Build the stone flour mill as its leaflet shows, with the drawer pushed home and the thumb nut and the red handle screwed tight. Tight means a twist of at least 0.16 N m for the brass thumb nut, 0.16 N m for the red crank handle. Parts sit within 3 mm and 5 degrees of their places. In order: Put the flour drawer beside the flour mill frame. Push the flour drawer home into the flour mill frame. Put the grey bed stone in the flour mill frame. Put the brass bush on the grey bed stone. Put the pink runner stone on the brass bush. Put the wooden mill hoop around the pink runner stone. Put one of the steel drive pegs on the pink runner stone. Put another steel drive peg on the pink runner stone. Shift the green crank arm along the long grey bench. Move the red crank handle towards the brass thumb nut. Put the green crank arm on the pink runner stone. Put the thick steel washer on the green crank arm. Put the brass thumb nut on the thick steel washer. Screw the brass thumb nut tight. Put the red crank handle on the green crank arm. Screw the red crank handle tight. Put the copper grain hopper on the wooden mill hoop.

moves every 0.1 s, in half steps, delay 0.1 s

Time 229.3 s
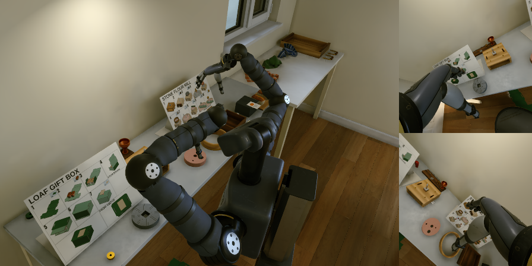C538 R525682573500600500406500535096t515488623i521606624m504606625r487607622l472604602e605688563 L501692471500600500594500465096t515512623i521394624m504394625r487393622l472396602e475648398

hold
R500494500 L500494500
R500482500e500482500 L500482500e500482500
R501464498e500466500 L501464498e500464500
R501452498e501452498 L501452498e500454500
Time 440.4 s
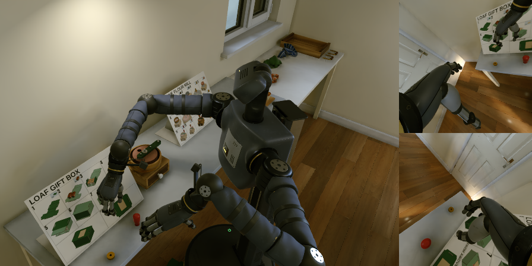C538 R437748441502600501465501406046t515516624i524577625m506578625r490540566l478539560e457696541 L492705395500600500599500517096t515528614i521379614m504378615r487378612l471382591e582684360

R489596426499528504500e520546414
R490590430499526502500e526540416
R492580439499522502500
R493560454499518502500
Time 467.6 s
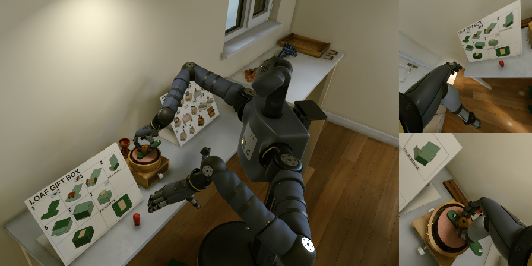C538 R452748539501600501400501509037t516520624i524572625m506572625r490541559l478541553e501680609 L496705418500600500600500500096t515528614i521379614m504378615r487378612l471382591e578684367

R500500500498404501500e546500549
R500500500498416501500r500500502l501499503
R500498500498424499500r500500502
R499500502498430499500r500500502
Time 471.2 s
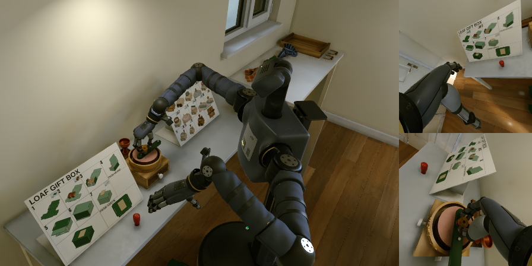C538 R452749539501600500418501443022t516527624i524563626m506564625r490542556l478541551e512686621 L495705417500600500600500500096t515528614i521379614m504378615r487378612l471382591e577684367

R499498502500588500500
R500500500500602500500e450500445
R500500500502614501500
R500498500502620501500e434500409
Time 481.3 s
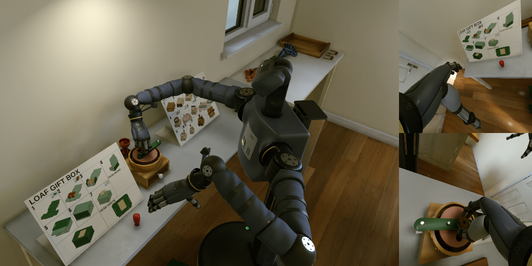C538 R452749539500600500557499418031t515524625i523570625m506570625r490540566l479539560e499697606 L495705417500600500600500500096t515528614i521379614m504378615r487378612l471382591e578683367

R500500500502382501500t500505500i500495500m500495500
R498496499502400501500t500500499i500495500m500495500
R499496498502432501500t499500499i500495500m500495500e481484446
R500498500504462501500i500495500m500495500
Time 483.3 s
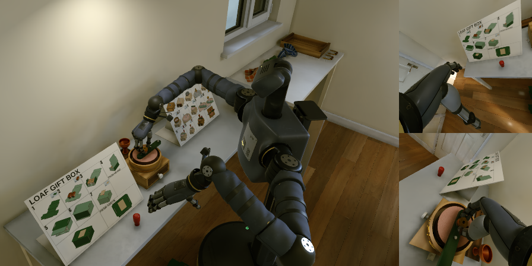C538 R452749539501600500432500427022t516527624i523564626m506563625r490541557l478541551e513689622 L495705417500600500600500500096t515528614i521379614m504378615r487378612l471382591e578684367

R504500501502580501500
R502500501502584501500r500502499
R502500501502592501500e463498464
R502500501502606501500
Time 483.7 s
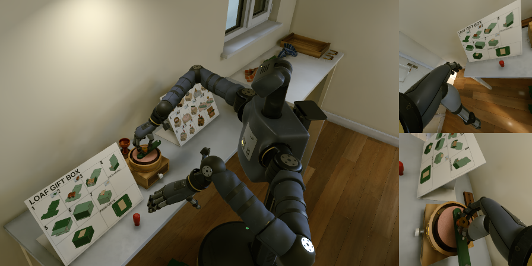C538 R452749539501600500402501480022t516527624i524564626m506563625r490543556l478542551e508688618 L495705417500600500600500500096t515528614i521379614m504378615r487378612l471382591e578684367

R502500501502616501500
R502498501502620501500e432506408
R502498501502622501500
R502500499504622501500e446482398 Le500500500
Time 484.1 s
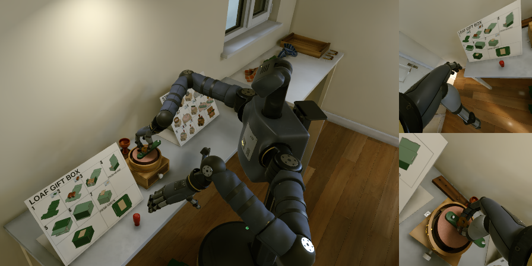C538 R452749539501600499421501561022t517526625i523564625m506562625r490543555l478542551e495690601 L495705417500600500600500500096t515528614i521379614m504378615r487378612l471382591e578684367

R502498499504602499500e460456412
R501498498504556501500
R500498500502520501500
hold
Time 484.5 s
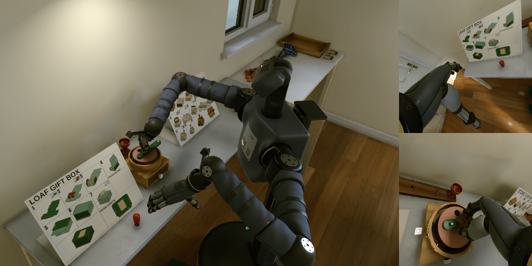C538 R452749539500600500458500591022t516527624i523564625m506563625r490543555l478542551e490685590 L495705417500600500600500500096t515528614i521379614m504378615r487378612l471382591e578684367

Rt503511497m500495498
Rt502509498i499493498m500497499
hold
hold
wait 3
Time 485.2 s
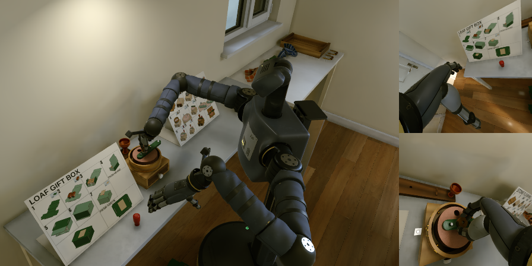C538 R452749539500600500458500591022t517526625i524564625m506562625r490543555l478542551e490685589 L496705417500600500600500500096t515528614i521379614m504378615r487378612l471382591e578684367

R498498499
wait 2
R498500499500498500500t501506499i499496499m500498499e501484498
R498500499500492500500t500501500i500499500m500499500e502478501
R499498498500480500500t500499500i500501500m500501500e505474506
R498498499500460500500t500498500i500503500m500503500
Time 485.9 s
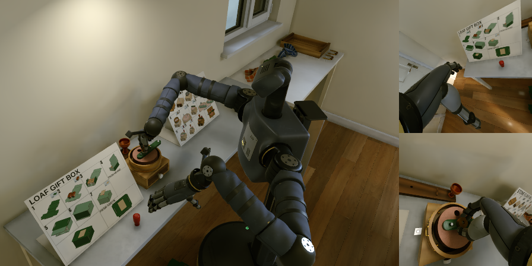C538 R452749539500600500456500590023t517525625i523564626m506563625r490543555l478542551e490683589 L496705417500600500600500500096t515528614i521379614m504378615r487378612l471382591e577684367

R500500500500428500500t500496500i500504500m500504500
R501500498498398499500t500494500i500507500m500508500r500499501l500499501
R502500499498384499500t499497500m500508500r500499502
R504500501498382499500t499500500m500505500r500499505l501498505
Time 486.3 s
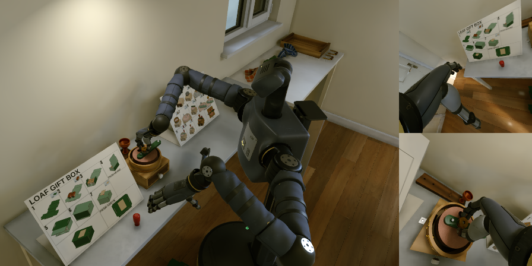C538 R451749538501600500413501549034t517520625i524570626m506569626r490542556l478541551e498680604 L495705417500600500600500500096t515528614i521379614m504378615r487378612l471382591e578684367

R501500502500386500500i500501500r500499504l501499504e563502588
R499500502498392501500r500498506l501499506
R500498500498406501500t499501500r500499505
R502500501498420499500r500499505l500499504
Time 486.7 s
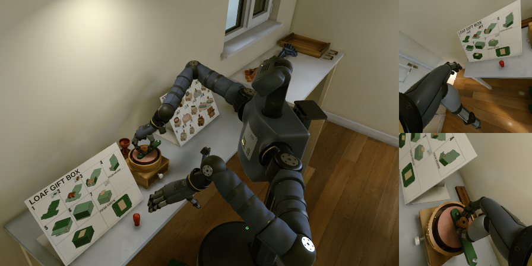C538 R452749539501600501402501478036t516521625i524572626m506573626r490541561l479540556e507681616 L496705417500600500600500500096t515528614i521379614m504378615r487378612l471382591e578683367

R500500500498428499500r500500502l500500502e518494516
R499500502498430499500r500500502
R499500502498432499500r500500501
R498498501498432499500
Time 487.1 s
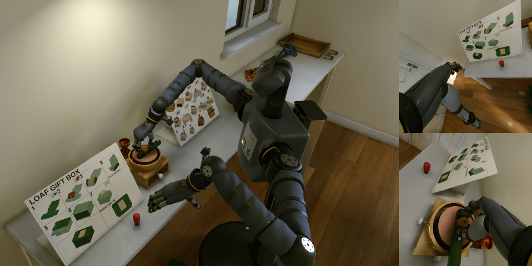C538 R452749539500600501433501425036t515522625i524572626m506573626r490540566l478539559e511681621 L496705417500600500600500500096t515528614i521379614m504378615r487378612l471382591e578684367

R498500501498430499500e488540492
R500500500500422500500e481564486 Le498504499
R502502501500412500500e471568470
R500500500498420499500t500508500i500492500m500493500
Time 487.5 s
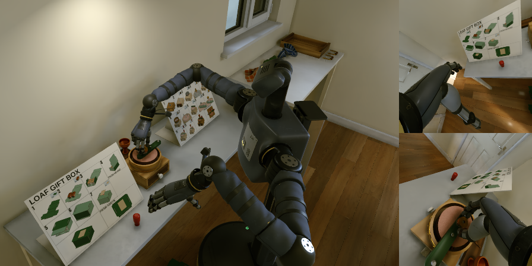C538 R452749539501600501474501404036t515522625i524572626m506573626r490540566l478539560e509688619 L496705417500600500600500500096t515528614i521379614m504378615r487378612l471382591e577684367

R500502500498454499500t500505500i500495500m500495500
Rt501514497i499492498m500493498r500500498l500500499
R502498501t500501500i500494500m500495500r500501500l501500500
Ri500497500m500495500
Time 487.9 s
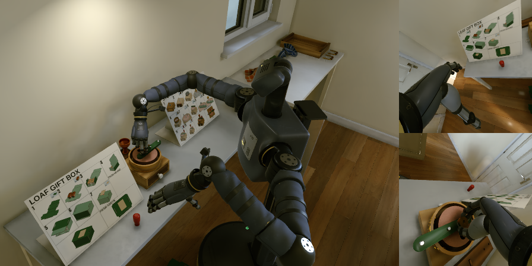C538 R452749539501600500510500401023t515528624i523566625m506567625r490540565l478539559e505694614 L495705417500600500600500500096t515528614i521379614m504378615r487378612l471382591e578684367

Rt501511497i500495499m500496499r499500500
Rt503527491i498490496m500490495r500500497l500500498
Rt504537484i498485494m499485492
R500498500500514500500i498485494r500500497l501500497
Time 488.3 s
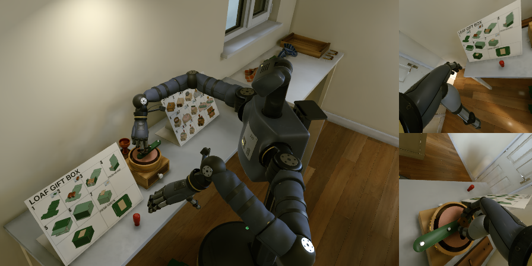C538 R452749539501600500510500401021t515529624i523564625m506565625r490541564l479539558e505694614 L495705417500600500600500500096t515528614i521379614m504378615r487378612l471382591e578684367

R498498499500548500500t504536484i498482494m499482492r500500497l501500497
R498498499501576502500
R500498500501582502500i497483494r500500497l500500498
R500498500500578500500t503533485i496484494m500484493r500500497l500500498e522476523
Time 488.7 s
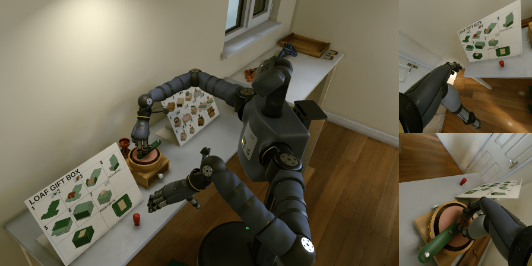C538 R452749539500600501480501402019t516530624i525563625m506565625r490540561l479539555e509692619 L496705417500600500600500500096t515528614i521379614m504378615r487378612l471382591e578684367

R498498499500576500500t503531487i497485495l500500498
R498500499500574500500t503530488i497486495m500485494r500501497l500501498
R498498499500568500500t502529488m499486494l500501498e502510501 Le500500500
R498498499499556502500t503528489i497487495
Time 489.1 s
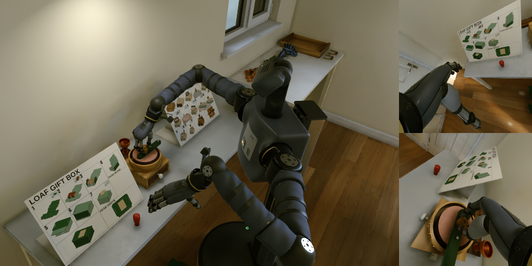C538 R452749539501600501431501428020t515530624i524563625m507565625r490540558l479540553e512689622 L496705417500600500600500500096t515528614i521379614m504378615r487378612l471382591e577684367

R498498501499546502500t504527490i498488496m499486494r500501499l500501499
R497498503500540500500t506527490
R497498503500540500500r499501499l500501499
R497498503502540501500
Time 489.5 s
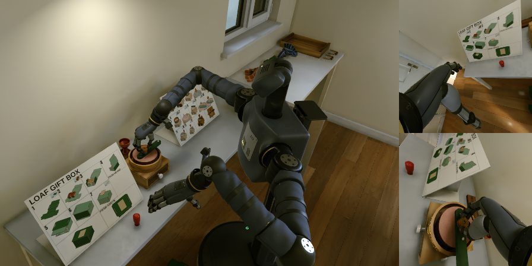C538 R452749538500600500409500459020t512530624i524563625m507566625r490542556l478541551e511691620 L496705417500600500600500500096t515528614i521379614m504378615r487378612l471382591e577684367

R497498503502540501500t509527490r499501499
R497498503501542498500
R496498505501534498500
R496498505502520501500t512527491i498491497r500501500e489496488
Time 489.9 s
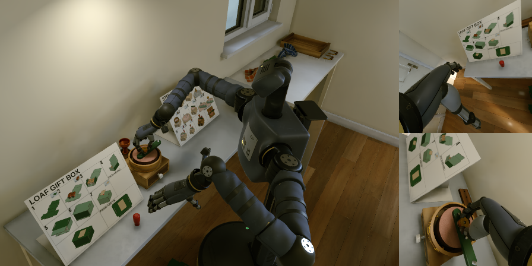C538 R452749538500600500401500483020t510530624i524562625m507567625r489542556l478542551e508692617 L496705417500600500600500500096t515528614i521379614m504378615r487378612l471382591e577684367

R498498506502508501500
Rt514527490
Ri497491497
Rt514526491
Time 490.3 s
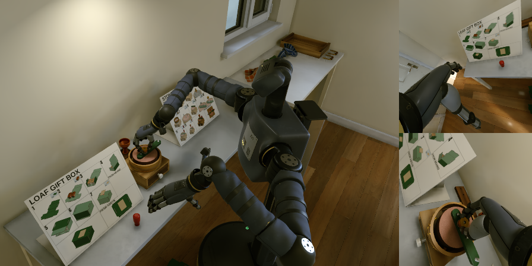C538 R452749538500600500400500490020t510530624i525562625m507567625r490543556l478542551e507692616 L496705417500600500600500500096t515528614i521379614m504378615r487378612l471382591e578684367

Rt514526491
hold
hold
Rt507515496i498495498m499491497
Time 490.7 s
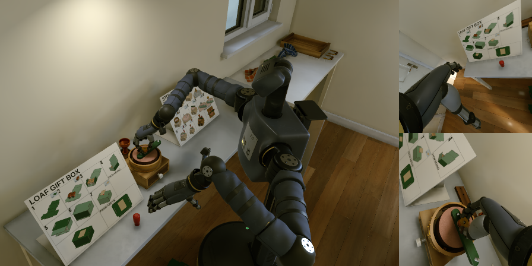C538 R452749538500600500400500490020t513529624i524562625m507567625r490543556l478542551e507692616 L496705417500600500600500500096t515528614i521379614m504378615r487378612l471382591e577684367

Rt500502500i500499500m500499500
Rt499499500i500501500m500501500
Rt499498500i500503500m500503500
Rt500497500i500504500m500504500
Rt501493499i500507500m500507500r500499502l500499501
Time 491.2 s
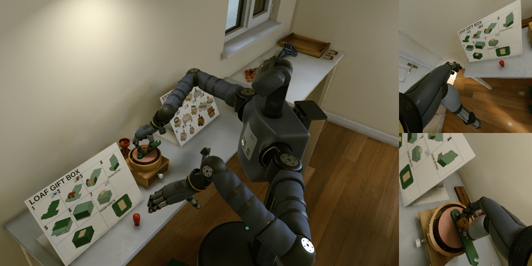C538 R452748538500600500400500491026t512526625i525565625m507569626r490543556l478542551e507692616 L495705417500600500600500500096t515528614i521379614m504378615r487378612l471382591e577684367

Rt502494500i499507500m500503500r500498504l500499504
Rt502497500i499505500r501497505l500499503
Rt502500500r500499506l501499505
hold
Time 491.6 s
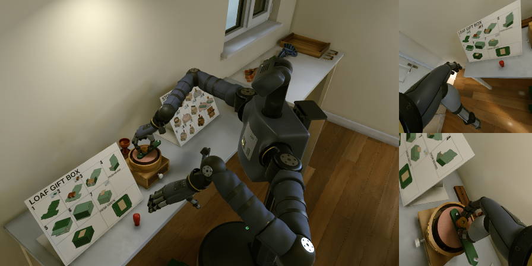C538 R452749539500600500400500491037t514521625i524572625m507573626r490540560l478541554e507692616 L495705417500600500600500500096t515528614i521379614m504378615r487378612l471382591e577684367

R500500500r500500504l500500503
R500500500500498500500l500500502
R498500499500488500500r500500502
R499500502500472500500
